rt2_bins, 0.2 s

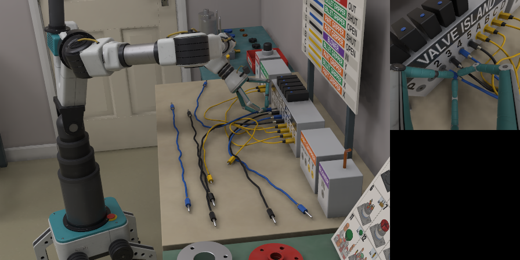R 656 -370 41, 50 -56 -66, -82 -6 -57, 12, tips 0 -10 166, 12 5 169, -12 6 168. Base. Camera -250 -1905 877, 33 83 -45, 91 -40 -6

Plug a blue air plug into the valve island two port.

0 128 128 128 128 128 128 254 128 128 128 127 127 128 129 128 128 128 128 128
